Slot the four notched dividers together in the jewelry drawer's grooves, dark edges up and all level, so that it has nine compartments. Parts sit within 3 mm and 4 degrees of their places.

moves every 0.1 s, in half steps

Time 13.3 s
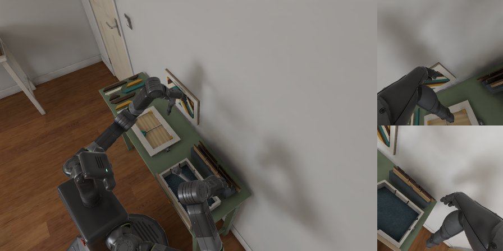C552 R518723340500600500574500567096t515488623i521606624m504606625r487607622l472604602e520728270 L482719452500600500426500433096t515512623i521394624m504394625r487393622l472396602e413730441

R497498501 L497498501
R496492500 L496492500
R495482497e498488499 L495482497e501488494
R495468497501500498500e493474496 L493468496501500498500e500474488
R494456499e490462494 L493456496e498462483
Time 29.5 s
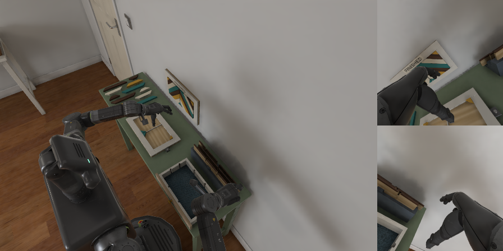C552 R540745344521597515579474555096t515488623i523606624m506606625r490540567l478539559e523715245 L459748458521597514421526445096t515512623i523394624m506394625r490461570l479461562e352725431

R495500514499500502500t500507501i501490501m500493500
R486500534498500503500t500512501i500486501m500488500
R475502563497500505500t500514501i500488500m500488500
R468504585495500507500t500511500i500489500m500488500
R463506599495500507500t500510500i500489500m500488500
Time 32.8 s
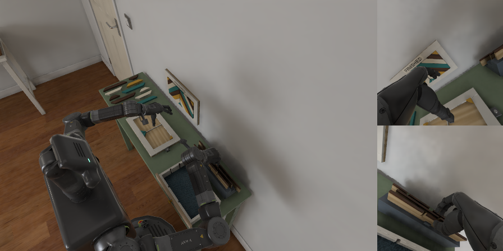C552 R524757395509599506582490556019t515529624i524563625m506564625r490540566l479539559e520724301 L459748458521597514421526445096t515512623i523394624m506394625r490460566l478461560e353725432

R500524500502500501500
R500530497
R501524496
R501516498
R501510498t500503500i500498500m500497500
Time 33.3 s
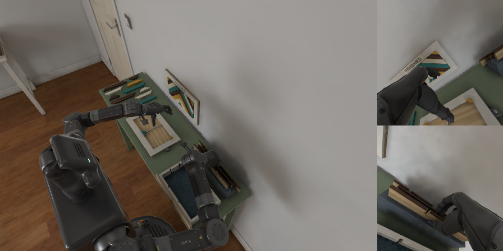C552 R524763395508599506582490556019t515529624i524563625m506564625r490540566l479539559e519727301 L459748458521597514421526445096t515512623i523394624m506394625r490460566l478461560e353725432

R498504499t500505500i500496500m500495500
Ri500496500m500495500
Rt500504500i500495500m500494500
Rt500504500i500495500m500494500
Rt500504500i500495500m500494500
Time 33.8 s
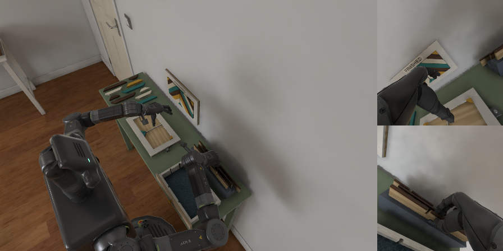C552 R524764395508599506582490556005t515536624i524557625m506555626r490540566l479539559e518728301 L459748458521597514421526445096t515512623i523394624m506394625r490460566l478461560e353725432

Rt500504500i500495500m500494500
Rt500499500i500495500m500499499
Rt500504498i499499499m500497498r500500499
Rt500507498i499499499r500500497l500500498
Ri499500499
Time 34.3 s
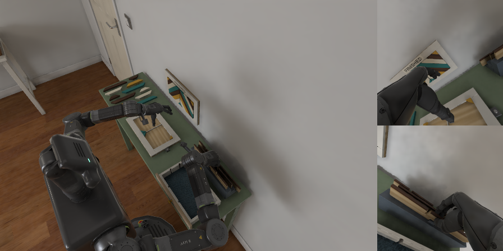C552 R524764395508599506582490556003t515536624i524554625m506554626r490540565l479539558e518728301 L459748458521597514421526445096t515512623i523394624m506394625r490460566l478461560e353725432

Ri500498499m500497499r500500497l500500497
R500494497r500500497
R496480495l500500498
R488464489
R468464473500498500500r500501498l500501498e509488491
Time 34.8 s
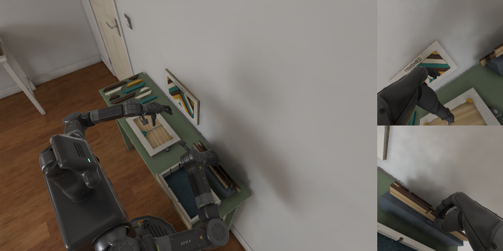C552 R522760394508599506582490556002t515536625i524554625m507554626r490540561l479540555e519727301 L459748458521597514420526445096t515512623i523394624m506394625r490460566l478461560e353725432

R447472461499492502500e510494482
R448476459499474502500e514494466
R461476468500456500500e519490455
R480476479500444500500e524480448
R490480486500442500500e523478450
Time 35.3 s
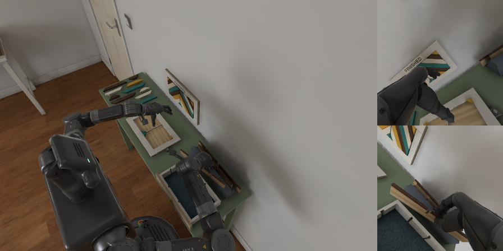C552 R513754386506600508561490579002t515536625i524554625m507554626r490541560l478541554e523724291 L459748458521597514420526445096t515512623i523394624m506394625r490460566l478461560e353725432

R495480489502442501500e520474453
R494482491502440501500
R495482489499440502500
R495484489499440502500
R495488489500440500500
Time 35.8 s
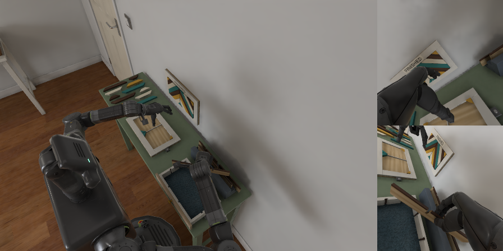C552 R511750384501600509514491599002t515536625i524554625m507554626r490541560l478541554e527718281 L459748458521597514421526445096t515512623i523394624m506394625r490460566l478461560e352725432

R496492492502442501500
R497494491502442501500
R495494489502440501500
R495494489502442501500
R494496491500440500500
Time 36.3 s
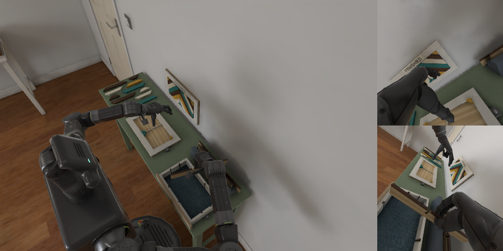C552 R510749383496600509464490593002t515536625i524554625m507554626r490541560l478541554e529714280 L459748458521597514421526445096t515512623i523394624m506394625r490460566l478461560e352725432

R494500491500440500500t501506498m499496498r500501500
R492504490500440500500
R492508490502442501500
R494510491502440501500
R494514491500440500500
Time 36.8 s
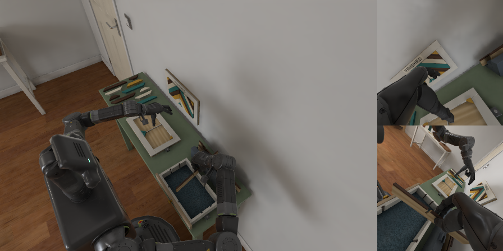C552 R508751381492599506422489562002t516536624i524554625m506553626r490542560l478541554e527716288 L459748458521597514421526445096t515512623i523394624m506394625r490460566l478461560e352725432

R494516491500440500500
R492516490501442498500e489492554
R492516490501442498500
R492518490500442500500
R494522491500442500500
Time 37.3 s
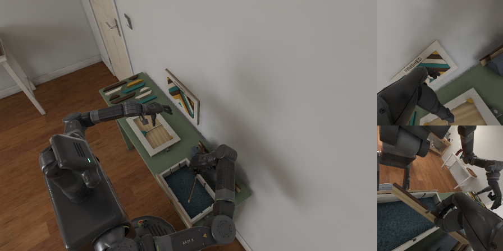C552 R506756379489599502402489516002t516536624i524554625m506553626r490542560l478541554e524715301 L459748458521597514421526445096t515512623i523394624m506394625r490460566l478461560e352725432

R494526491498440499500
R492528490500440497500
R491528491500442500500e474488558
R492528490500442500500e478478553
R494524491501448498500e480478550
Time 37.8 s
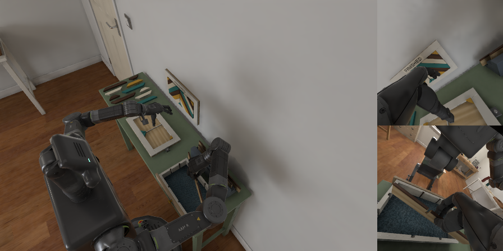C552 R504763377490599497405489470002t516536624i524554625m506553626r490542560l478541554e518713315 L459748458521597514421526445096t515512623i523394624m506394625r490460566l478461560e353725432

R493522493501454498500e480478540
R496516495500466500500e481484531
R499510494500476500500
R499504494500486500500
R498502496501492498500m500497499
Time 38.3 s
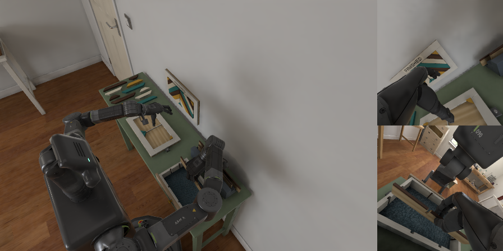C552 R504767376491599495417490445002t516536624i524554625m506553626r490542560l478541554e514710322 L459748458521597514421526445096t515512623i523394624m506394625r490460566l478461560e353725432

hold
hold
R500498497500500500500
hold
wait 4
R498498496502498501500
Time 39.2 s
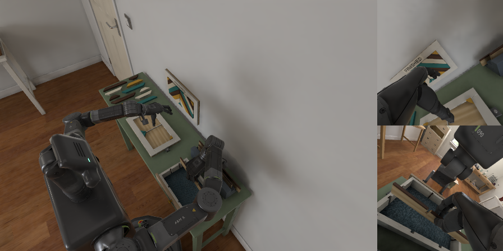C552 R504768376492600495418490443002t516536624i524554625m506553626r490542560l478541554e514710322 L459748458521597514421526445096t515512623i523394624m506394625r490460566l478461560e353725432

R496498495503496500500
R496500495504494498500
R496500495505492496500
R496502495504494498500
R496504495503496500500
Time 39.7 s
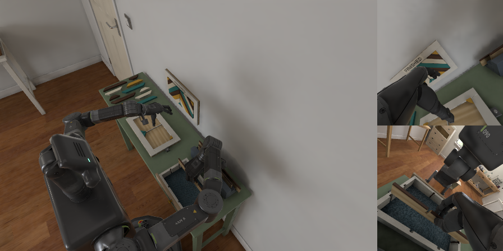C552 R503769376494600498421493439002t516536624i524554625m506553626r490542560l478541554e515710321 L459748458521597514421526445096t515512623i523394624m506394625r490460566l478461560e353725432

R498510496
R500512497
R500512497
R500512497
R500512497
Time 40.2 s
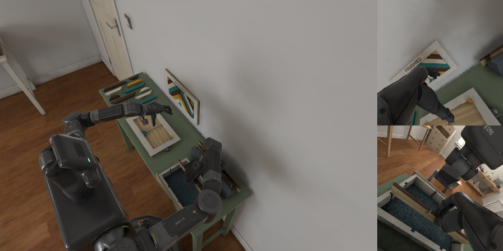C552 R503772376493600498421493439002t516536624i524554625m506553626r490542560l478541554e514712321 L459748458521597514421526445096t515512623i523394624m506394625r490460566l478461560e353725432

R500510497
hold
hold
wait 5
R498498499
R496498502
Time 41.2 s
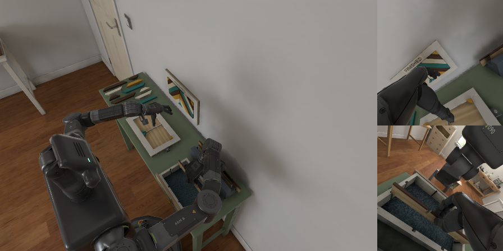C552 R503773376493600498421493439002t516536624i524554625m506553626r490542560l478541554e514713321 L459748458521597514421526445096t515512623i523394624m506394625r490460566l478461560e353725432

R496500502
R497502500
R500506497t499507498i499498500
R500506497
R503504492
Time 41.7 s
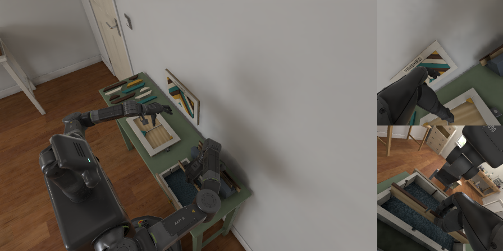C552 R503775376493600498421493439002t516537624i524555626m506554626r490542560l478541554e513713322 L459748458521597514420526445096t515512623i523394624m506394625r490460566l478461560e353725431

R505502489
R505502489
R503506492
R501508496
R500510497
